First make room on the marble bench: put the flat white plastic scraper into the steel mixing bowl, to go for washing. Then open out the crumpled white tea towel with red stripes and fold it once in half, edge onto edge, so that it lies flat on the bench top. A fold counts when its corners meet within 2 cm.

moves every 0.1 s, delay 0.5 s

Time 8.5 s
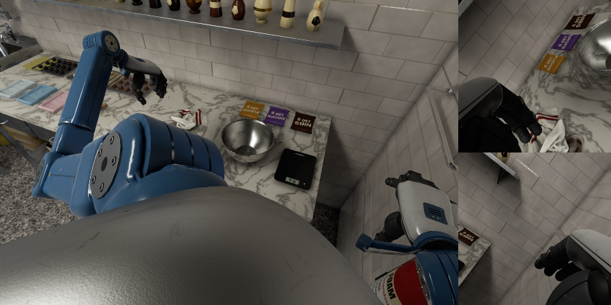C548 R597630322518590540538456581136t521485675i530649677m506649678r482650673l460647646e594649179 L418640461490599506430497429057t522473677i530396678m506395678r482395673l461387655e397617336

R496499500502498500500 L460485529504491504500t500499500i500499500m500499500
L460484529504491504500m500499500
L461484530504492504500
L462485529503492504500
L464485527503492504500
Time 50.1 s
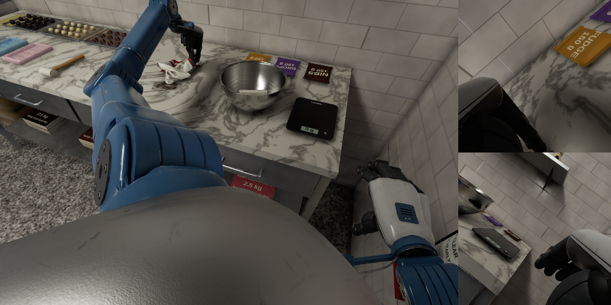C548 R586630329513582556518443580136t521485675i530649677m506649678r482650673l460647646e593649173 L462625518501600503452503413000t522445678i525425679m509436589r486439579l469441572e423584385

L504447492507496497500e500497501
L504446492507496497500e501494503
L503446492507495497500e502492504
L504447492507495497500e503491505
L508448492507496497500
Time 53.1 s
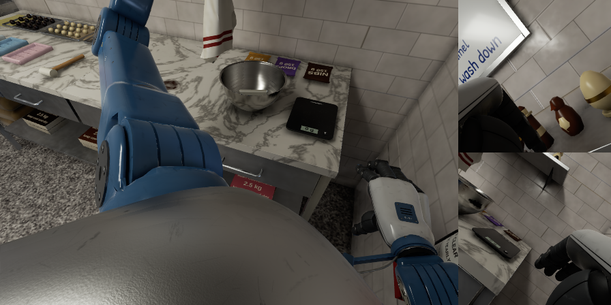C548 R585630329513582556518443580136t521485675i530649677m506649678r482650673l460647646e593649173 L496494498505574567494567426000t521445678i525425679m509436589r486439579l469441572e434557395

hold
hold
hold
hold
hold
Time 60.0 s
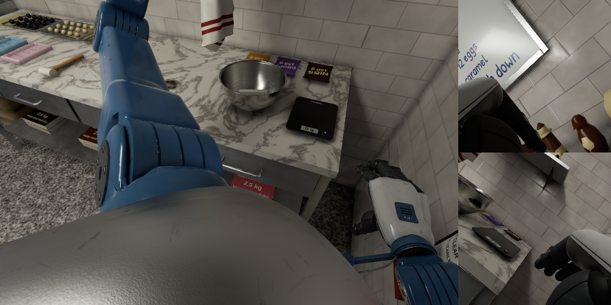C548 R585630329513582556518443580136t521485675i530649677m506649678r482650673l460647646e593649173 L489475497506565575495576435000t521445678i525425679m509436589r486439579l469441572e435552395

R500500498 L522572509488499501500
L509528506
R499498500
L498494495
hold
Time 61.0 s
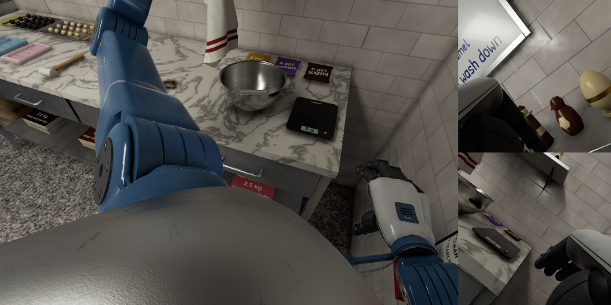C548 R585630329513582556518443580136t521485675i530649677m506649678r482650673l460647646e593649173 L495494498506574567495567426000t521445678i525425679m509436589r486439579l469441572e433556395

hold
hold
hold
hold
hold
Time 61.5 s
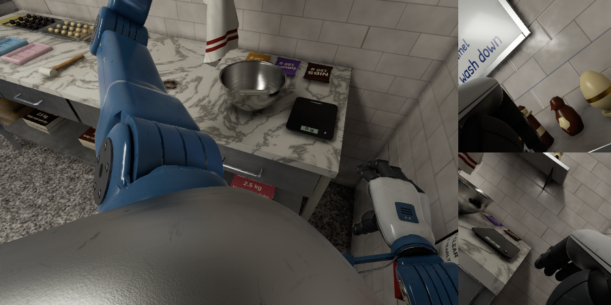C548 R585630329513582556518443580136t521485675i530649677m506649678r482650673l460647646e593649173 L496494498506574567494567426000t521445678i525425679m509436589r486439579l469441572e433556395

L499498498
hold
hold
hold
hold
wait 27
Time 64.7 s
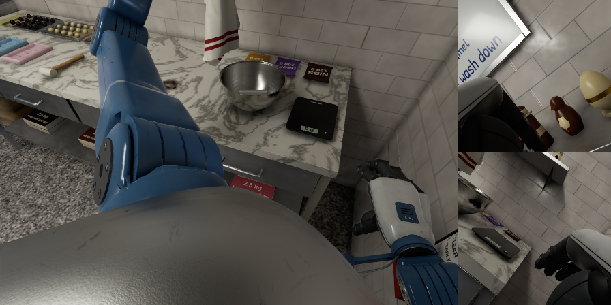C548 R585630329513582556518443580136t521485675i530649677m506649678r482650673l460647646e593649173 L495494499506574567494567426000t521445678i525425679m509436589r486439579l469441572e433557395

hold
hold
hold
hold
hold
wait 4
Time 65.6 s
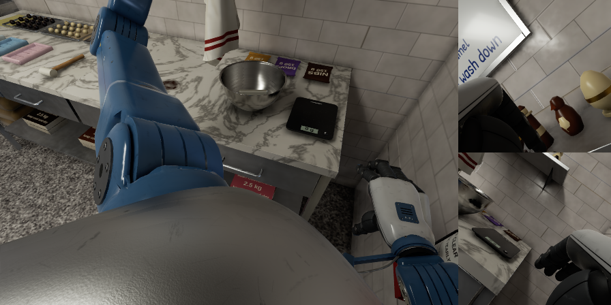C548 R585630329513582556518443580136t521485675i530649677m506649678r482650673l460647646e593649173 L495494499506574567494567426000t521445678i525425679m509436589r486439579l469441572e433557395

hold
hold
hold
hold
hold
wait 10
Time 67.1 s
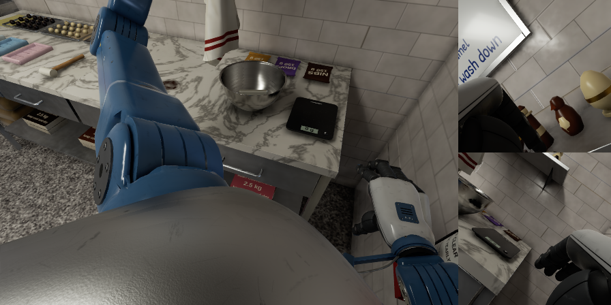C548 R585630329513582556518443580136t521485675i530649677m506649678r482650673l460647646e593649173 L495494499506574567494567426000t521445678i525425679m509436589r486439579l469441572e433557395

hold
hold
hold
hold
hold
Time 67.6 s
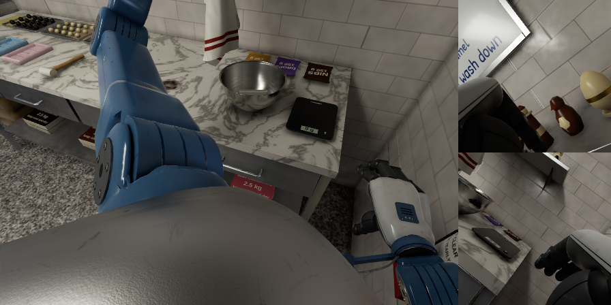C548 R585630329513582556518443580136t521485675i530649677m506649678r482650673l460647646e593649173 L495494499506574567494567426000t521445678i525425679m509436589r486439579l469441572e433557395

hold
hold
hold
hold
hold
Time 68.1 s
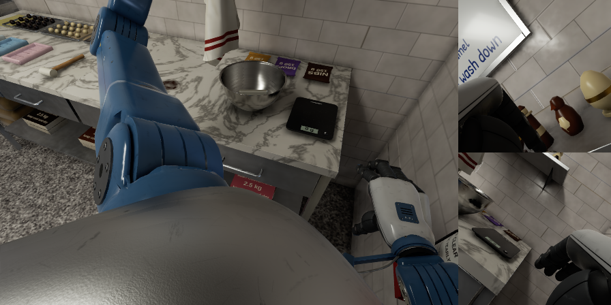C548 R585630329513582556518443580136t521485675i530649677m506649678r482650673l460647646e593649173 L495494499506574567494567426000t521445678i525425679m509436589r486439579l469441572e433557395

hold
hold
hold
hold
hold
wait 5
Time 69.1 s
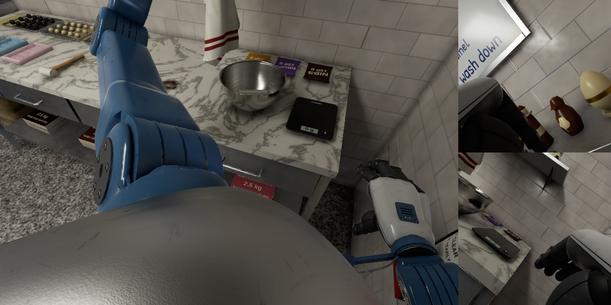C548 R585630329513582556518443580136t521485675i530649677m506649678r482650673l460647646e593649173 L495494499506574567494567426000t521445678i525425679m509436589r486439579l469441572e433557395

hold
hold
hold
hold
hold
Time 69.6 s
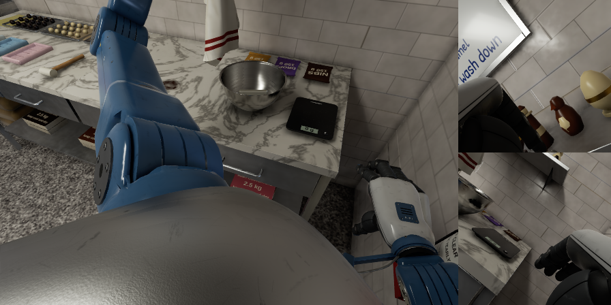C548 R585630329513582556518443580136t521485675i530649677m506649678r482650673l460647646e593649173 L495494499506574567494567426000t521445678i525425679m509436589r486439579l469441572e433557395

hold
L477499501501497501500
L455500504501493501500
L444501505501492500500
L444500505502492500500
L446500504502491501500
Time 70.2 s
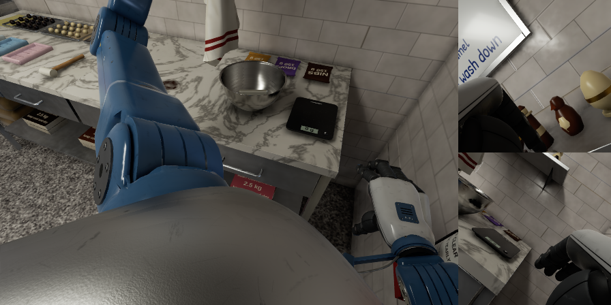C548 R585630329513582556518443580136t521485675i530649677m506649678r482650673l460647646e593649173 L495494499506574567494567426000t521445678i525425679m509436589r486439579l469441572e433557395

L447500504502491501500e492509495
L447499504502491501500e492508495
L446500505502491501500e494508496
L446501505502491501500e496508497
L447500505502491501500e496506497
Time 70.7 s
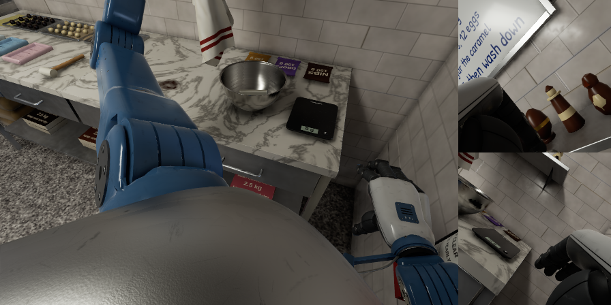C548 R586630329513582556518443580136t521485675i530649677m506649678r482650673l460647646e593649173 L471496502497573568503569427000t521445678i525425679m509436589r486439579l469441572e430563393

L447500505502491501500e496505497
L447500504502491501500e496505497
L446500504502491501500e497504498
L446500505502491501500e499503499
L447500505502490502500e498500499
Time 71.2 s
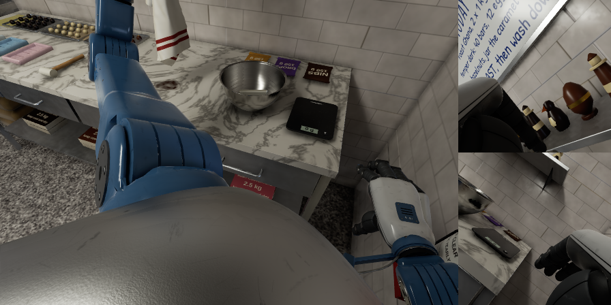C548 R586630329513582556518443580136t521485675i530649677m506649678r482650673l460647646e593649173 L442497506486571569513570430000t521445678i525425679m509436589r486439579l469441572e427568391

L447499505503490502500
L447499505503491501500
L446500505503491501500
L447499505503491502500
L447500505502490502500e500494500
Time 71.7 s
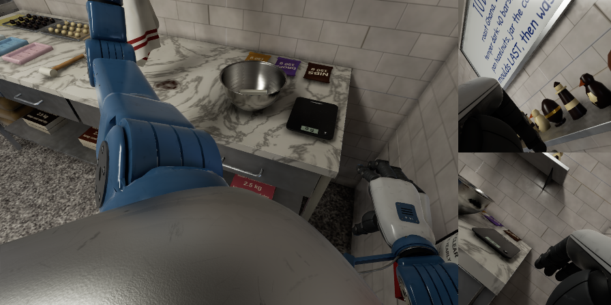C548 R586630329513582556518443580136t521485675i530649677m506649678r482650673l460647646e593649173 L412498509475570567524571434000t521445678i525425679m509436589r486439579l469441572e425570390

L447500505502490502500e500489502
L447499505503491502500e502488503
L447499504503491502500
L447499504503490502500
L449499505503490502500
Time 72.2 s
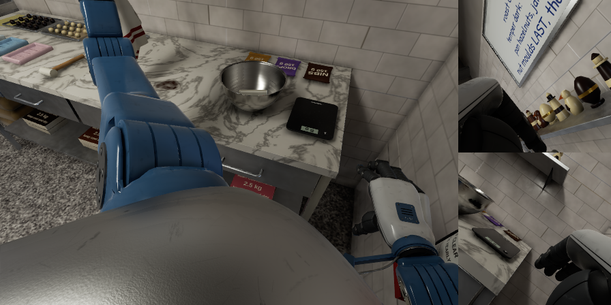C548 R586630329513582556518443580136t521485675i530649677m506649678r482650673l460647646e593649173 L383499513464568564533573440000t521445678i525425679m509436589r486439579l469441572e426568390

L453498505503491502500
L465498503503493502500
L478497500503495503500
L490497498
L497497498501498502500
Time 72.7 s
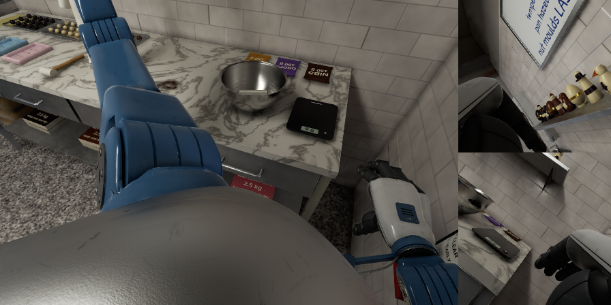C548 R586630329513582556518443580136t521485675i530649677m506649678r482650673l460647646e594649173 L353501517454567558541574447000t521445678i525425679m509436589r486439579l469441572e429559393

hold
hold
hold
hold
L499498496
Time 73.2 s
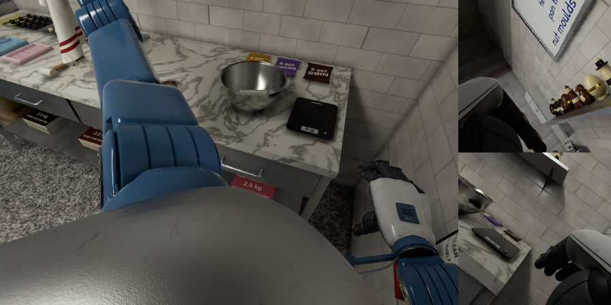C548 R586630329513582556518443580136t521485675i530649677m506649678r482650673l460647646e594649173 L340501519448565556544576452000t521445678i525425679m509436589r486439579l469441572e432549394

L499498495
L499498495
hold
hold
hold
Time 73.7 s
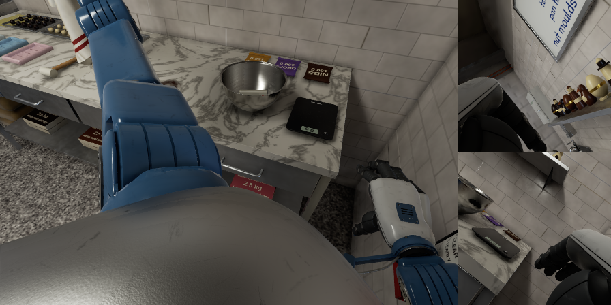C548 R586630329513582556518443580136t521485675i530649677m506649678r482650673l460647646e594649173 L340500519447564556543577453000t521445678i525425679m509436589r486439579l469441572e432549394

hold
hold
hold
hold
hold
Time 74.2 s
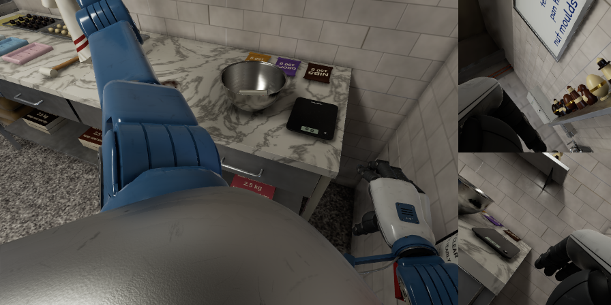C548 R586630329513582556518443580136t521485675i530649677m506649678r482650673l460647646e594649173 L339500518447564556543577453000t521445678i525425679m509436589r486439579l469441572e432550394

hold
hold
hold
hold
hold
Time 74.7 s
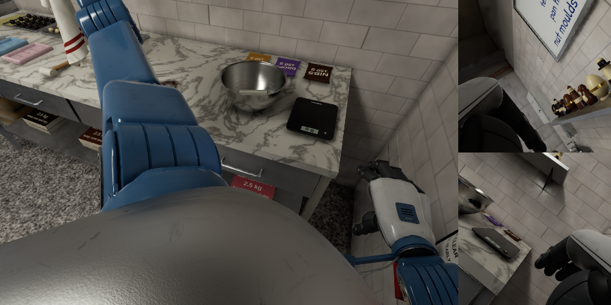C548 R586630329513582556518443580136t521485675i530649677m506649678r482650673l460647646e594649173 L339500518447564556543577453000t521445678i525425679m509436589r486439579l469441572e432550394

hold
hold
hold
hold
hold
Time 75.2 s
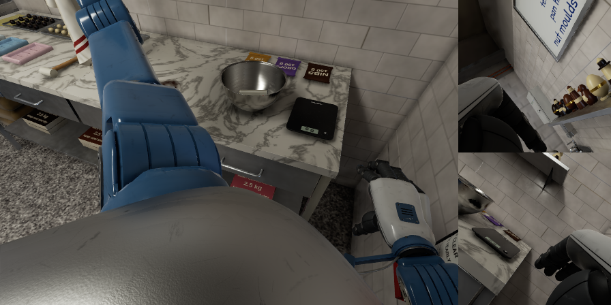C548 R586630329513582556518443580136t521485675i530649677m506649678r482650673l460647646e594649173 L339500518447564556543577453000t521445678i525425679m509436589r486439579l469441572e432550394

hold
hold
hold
hold
hold
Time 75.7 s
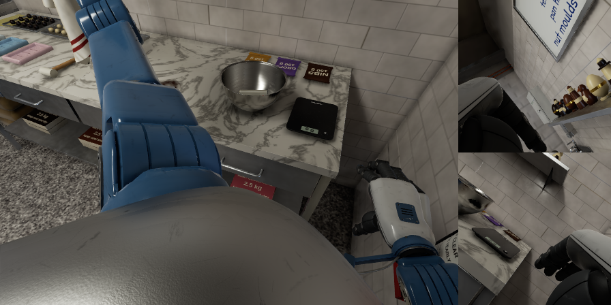C548 R586630329513582556518443580136t521485675i530649677m506649678r482650673l460647646e594649173 L339500518447564556543577453000t521445678i525425679m509436589r486439579l469441572e432550394

hold
hold
hold
hold
hold
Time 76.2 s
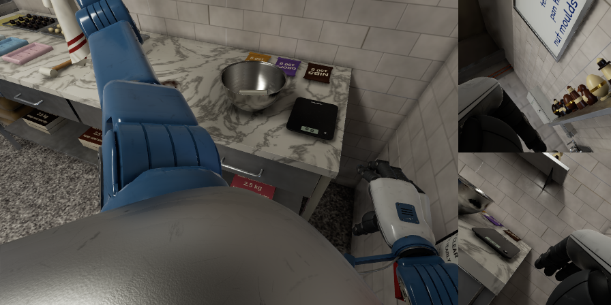C548 R586630329513582556518443580136t521485675i530649677m506649678r482650673l460647646e594649173 L339500518447564556543577453000t521445678i525425679m509436589r486439579l469441572e432550394

hold
hold
hold
hold
hold
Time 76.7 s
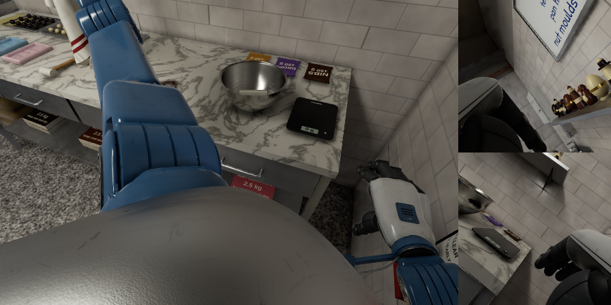C548 R586630329513582556518443580136t521485675i530649677m506649678r482650673l460647646e594649173 L339500518447564556543577453000t521445678i525425679m509436589r486439579l469441572e432550394

hold
hold
hold
hold
hold
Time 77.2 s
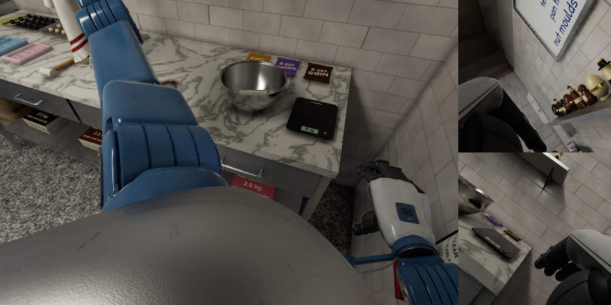C548 R586630329513582556518443580136t521485675i530649677m506649678r482650673l460647646e594649173 L339500518447564556543577453000t521445678i525425679m509436589r486439579l469441572e432550394

hold
hold
hold
hold
hold
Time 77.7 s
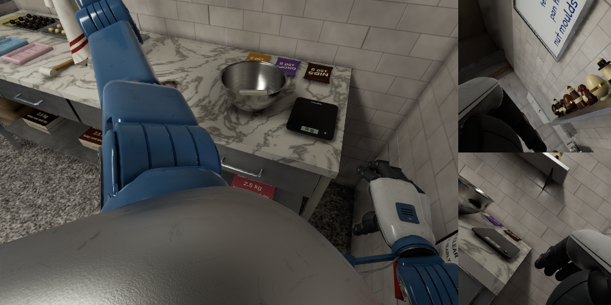C548 R586630329513582556518443580136t521485675i530649677m506649678r482650673l460647646e594649173 L339500518447564556543577453000t521445678i525425679m509436589r486439579l469441572e432550394

hold
hold
hold
L509518498500500499500
L520538498499499498500
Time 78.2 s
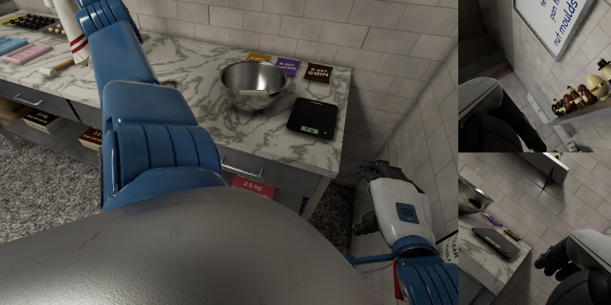C548 R586630329513582556518443580136t521485675i530649677m506649678r482650673l460647646e594649173 L339500518447564556543577453000t521445678i525425679m509436589r486439579l469441572e432550394

L526545499
L532536499499501498500
L541526497498502497500
L547519496497502497500
L550516496497502497500
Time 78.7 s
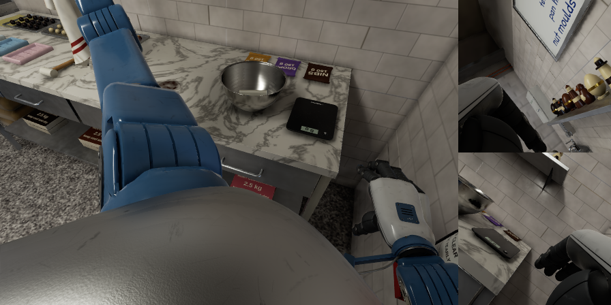C548 R586630329513582556518443580136t521485675i530649677m506649678r482650673l460647646e593649174 L343505518447564556544576453000t521445678i525425679m509436589r486439579l469441572e430554394

L549518497497502497500
L546522498496503496500e500515495
L543528498495504496500e497514494
L540532498495504496500
L540533498495505496500
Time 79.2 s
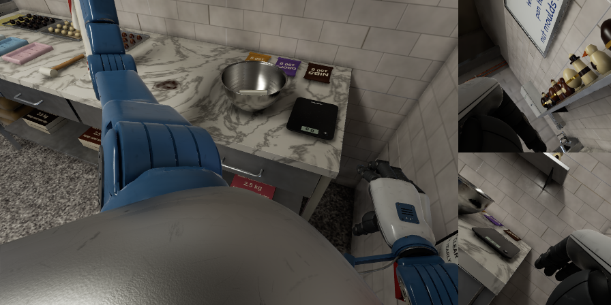C548 R586630329513582556518443580136t521485675i530649677m506649678r482650673l460647646e594649173 L364522517448566555545575452000t521445678i525425679m509436589r486439579l469441572e425577388

L540533497495505496500
L540534497495504496500
L539534498495504495500e501512495
L539534498495505495500e501511495
L539534498495505496500e503511496
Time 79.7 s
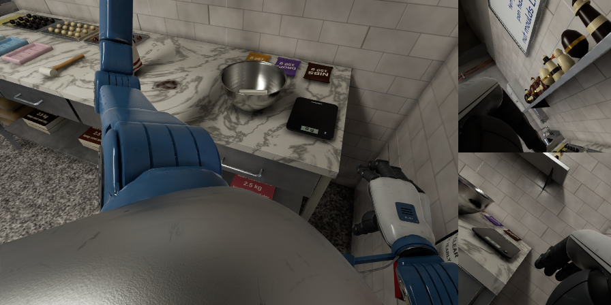C548 R586630329513582556518443580136t521485675i530649677m506649678r482650673l460647646e594649173 L389537517454571553546571446000t521445678i525425679m509436589r486439579l469441572e425588384

L540534498496504496500e504511497
L540534498496504496500e505510498
L540534497495505497500e506510498
L540534497495505497500e506510498
L539534498495506496500e505509498
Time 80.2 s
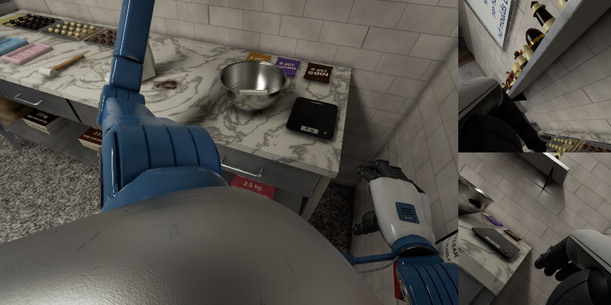C548 R586630329513582556518443580136t521485675i530649677m506649678r482650673l460647646e593649173 L411557516462577552545564438000t521445678i525425679m509436589r486439579l469441572e425598380

L538535498495508497500e505510497
L537536498495509497500e504511495
L537536498495510497500e504511495
L537536498495510498500e504511495
L537537498496510498500e505511496
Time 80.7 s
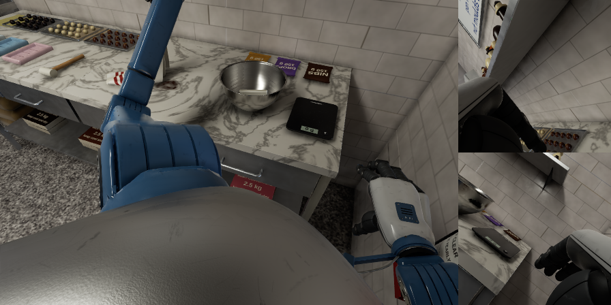C548 R586630329513582556518443580136t521485675i530649677m506649678r482650673l460647646e593649173 L434576516470582549543557430000t521445678i525425679m509436589r486439579l469441572e427604378

L537536499496510497500e505510496
L537536499495511497500e505508497
L537537498495511497500e506508498
L536537498496510497500e507508498
L536535499496510498500e508507499
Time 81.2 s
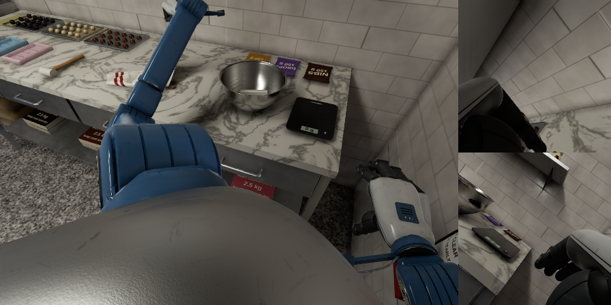C548 R586630329513582556518443580136t521485675i530649677m506649678r482650673l460647646e593649173 L455597515480587545532549419000t521445678i525425679m509436589r486439579l469441572e429610375

L536533499496510498500e508504501
L533532498496510497500e507504501
L527526498497509498500e506503501
L520520499497507498500e506501502
L514512499498506498500
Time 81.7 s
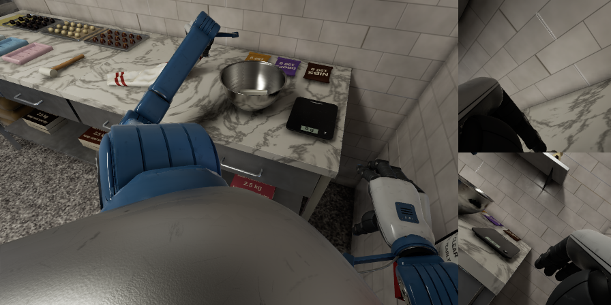C548 R586630329513582556518443580136t521485675i530649677m506649678r482650673l460647646e593649174 L476618515490591540518541411000t521445678i525425679m509436589r486439579l469441572e431615373

L508506499499504499500
L503502499
hold
hold
hold
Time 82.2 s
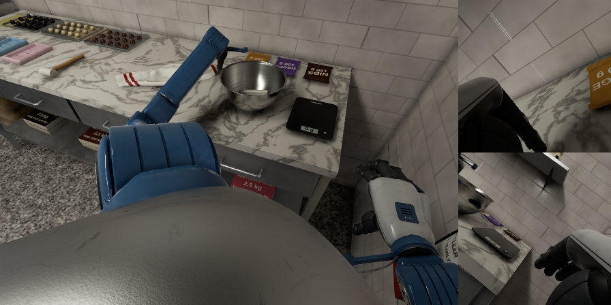C548 R585630329513582556518443580136t521485675i530649677m506649678r482650673l460647646e593649173 L491634515498594534505534406000t521445678i525425679m509436589r486439579l469441572e434617374

hold
hold
L500498500
hold
hold
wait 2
